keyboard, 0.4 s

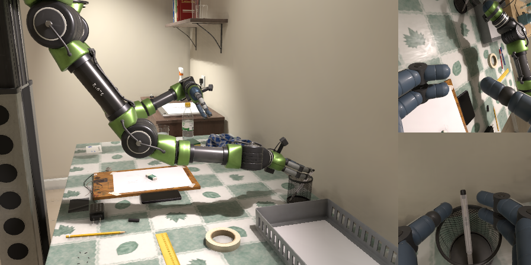R 361 429 1097, 93 35 11, 12 0 -99, 30, tips 0 -24 145, 12 23 147, -12 23 147. L 35 291 1376, 44 60 -68, -19 -67 -72, 32, tips 0 26 129, 12 -23 130, -12 -24 130. Camera 552, 0 26 97, 100 0 0

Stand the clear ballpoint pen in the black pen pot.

R> a31 r29 s4 x1
